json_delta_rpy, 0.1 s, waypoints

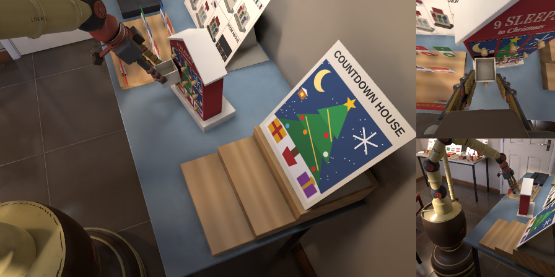R 560 340 934, 46 4 -89, 9 -100 1, 51. Base. Camera 474 -325 1639, 18 48 -86, 94 -35 0

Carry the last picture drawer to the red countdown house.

{"arm": {"position": {"x": 33.9, "y": 1.8, "z": 4.2}, "rotation": {"roll": -0.3, "pitch": 5.6, "yaw": 6.0}, "grip": 0.31}, "base": {"forward": -0.7, "left": -0.2, "turn_left": 0.0}}
